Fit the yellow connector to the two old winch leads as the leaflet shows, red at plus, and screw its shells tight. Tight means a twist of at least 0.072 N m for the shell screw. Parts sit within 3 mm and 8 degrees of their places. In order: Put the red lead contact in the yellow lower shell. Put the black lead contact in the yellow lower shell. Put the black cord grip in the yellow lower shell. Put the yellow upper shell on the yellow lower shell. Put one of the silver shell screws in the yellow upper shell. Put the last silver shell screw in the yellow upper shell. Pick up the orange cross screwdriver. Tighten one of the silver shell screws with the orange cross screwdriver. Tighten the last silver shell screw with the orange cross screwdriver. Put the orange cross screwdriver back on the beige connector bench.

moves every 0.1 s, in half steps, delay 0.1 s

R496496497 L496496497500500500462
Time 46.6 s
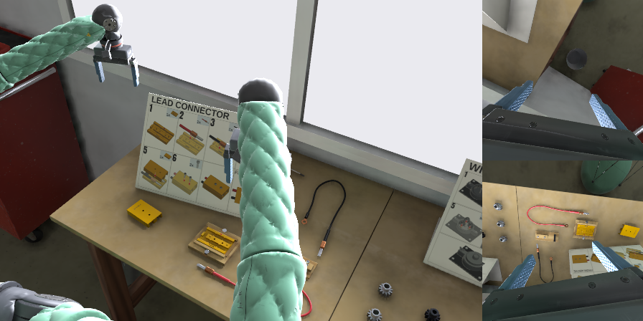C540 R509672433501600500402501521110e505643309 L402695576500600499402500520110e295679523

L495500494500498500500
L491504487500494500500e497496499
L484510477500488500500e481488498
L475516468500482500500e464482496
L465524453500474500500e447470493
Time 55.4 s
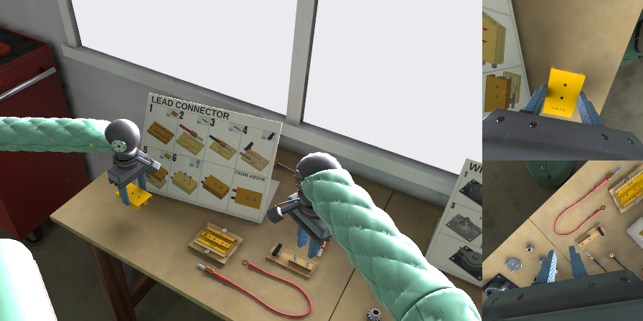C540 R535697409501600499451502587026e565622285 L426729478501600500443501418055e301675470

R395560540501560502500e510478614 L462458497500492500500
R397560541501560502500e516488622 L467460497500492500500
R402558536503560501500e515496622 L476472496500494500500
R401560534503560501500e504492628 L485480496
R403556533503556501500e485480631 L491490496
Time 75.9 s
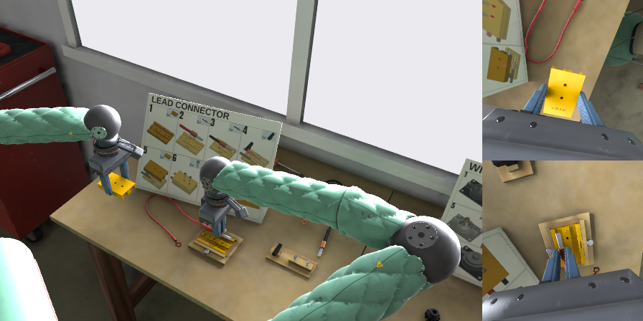C540 R487740452500600502448501414010e582655374 L417719477502600500449501414055e292671465

R499502498
R499506498
R499508498
R499508498
R499508498
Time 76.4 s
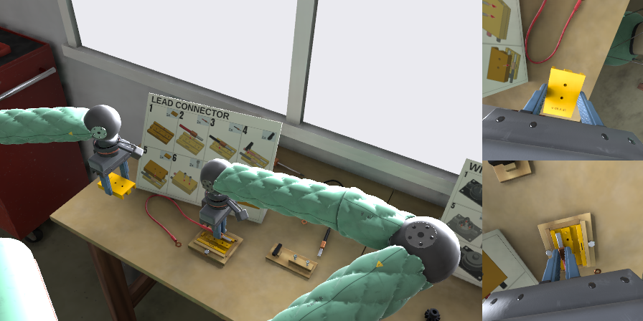C540 R487742452500600501447501415010e582656374 L417719477502600500449501414055e292671465

R497508499
R497506499
R497508499e497512517
Re499514516
R499498498
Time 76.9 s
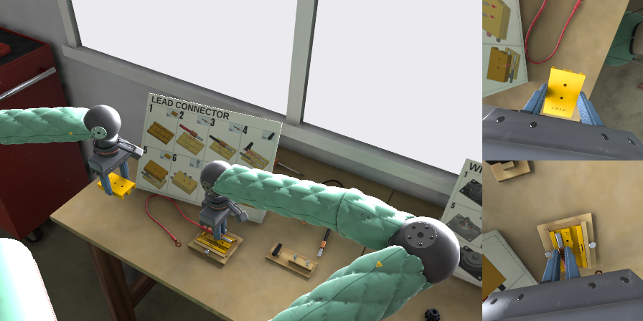C540 R487742452500600502447502415010e583656375 L417719477502600500449501414055e292671465

hold
R497498499
hold
hold
hold
hold
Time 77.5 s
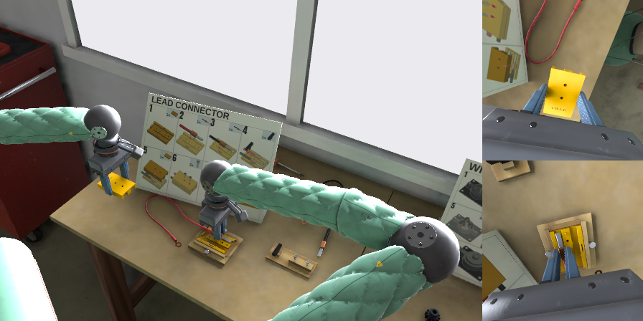C540 R487742452500600502447501415010e583656375 L417719477502600500449501414055e292671465

R499500498
hold
R500500496
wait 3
R497498499
R496500500
R496500500
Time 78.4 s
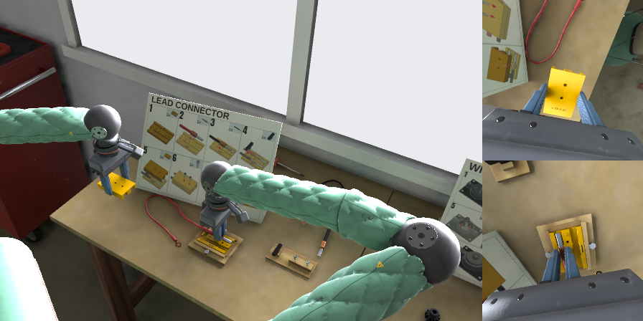C540 R488743452500600502447501415010e583657374 L417719477502600500449501414055e292671465

R496500500
R496502500500500500500
R494500501
R496500500
hold
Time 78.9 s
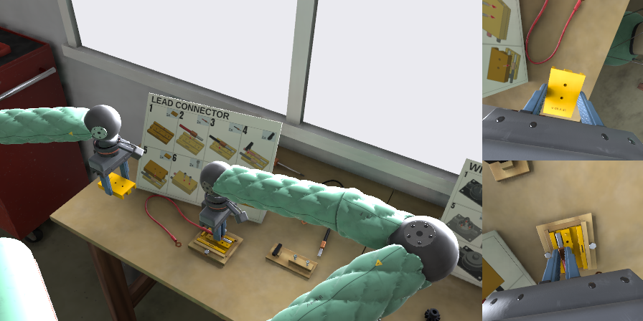C540 R487743452500600501447501415010e582656375 L417719477501600500449501414055e292671465

R497500499
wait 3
R497502499
R497506499
R497508499
hold
hold
R497510499
hold
hold
R499498498500500500515
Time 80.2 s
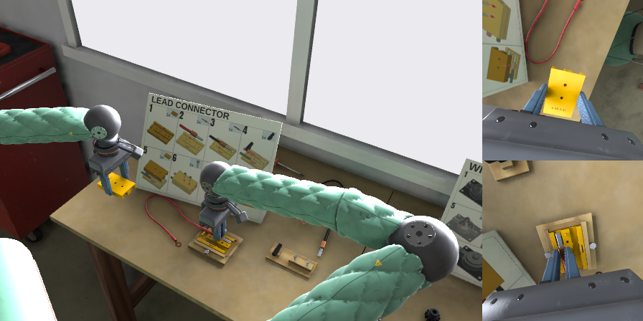C540 R487743452500600501447501415010e582656375 L417719477502600500449501414055e292671465

R499498498500500500508
R497496499
R499492498
hold
hold
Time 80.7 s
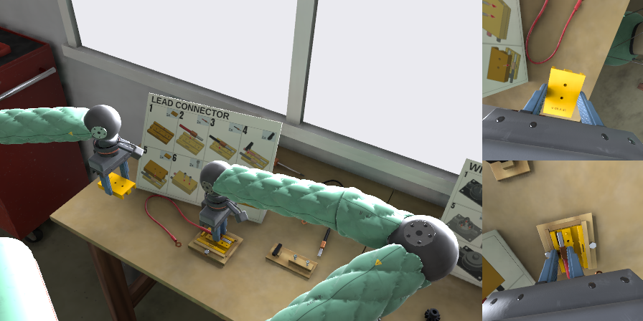C540 R487743452500600501447501415018e582656375 L417719477502600500449501414055e292671465

hold
hold
hold
hold
R497498499500500500482
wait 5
R499496498
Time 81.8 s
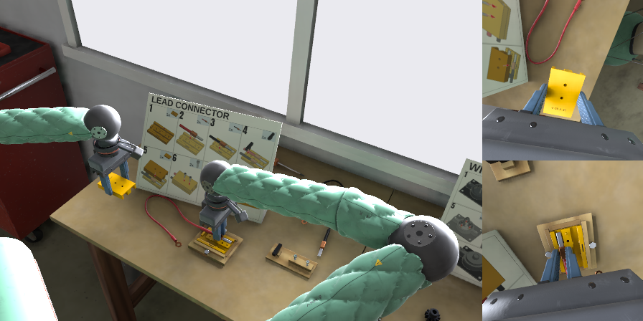C540 R487743452500600501447501415011e582656375 L417719477502600500449501414055e292671465

hold
hold
hold
hold
R497500499
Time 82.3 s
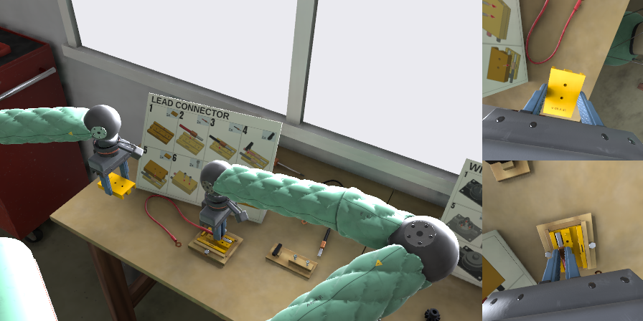C540 R487743452500600501447501415010e582656375 L417719477502600500449501414055e292671465

R497502499
R497504499
R497504499
R497504499
R497506499
hold
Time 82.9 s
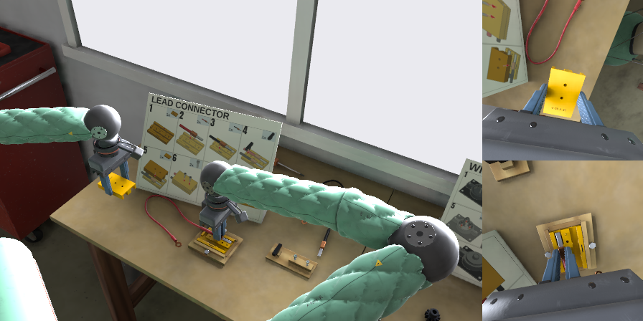C540 R487743452500600501447501415010e582656375 L417719477502600500449501414055e292671465

hold
R497504499500500500515
R497500499500500500510
hold
R497498499
R498486496
R499474498
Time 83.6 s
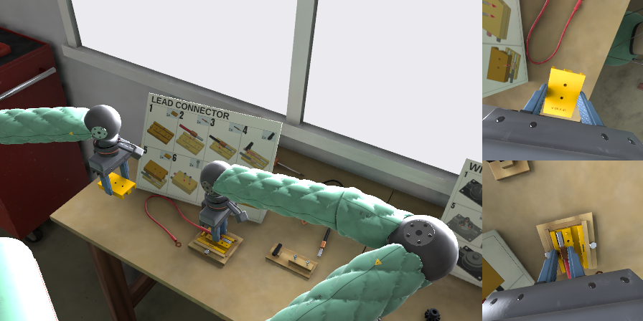C540 R487743453500600501447501415020e582656375 L417719477502600500449501414055e292671465

R505456497502504499500
R514448497500508500500e504494487
R527456495500516500500e510502479
R540476495500524500500e514510475
R557488494500534500500e520516465
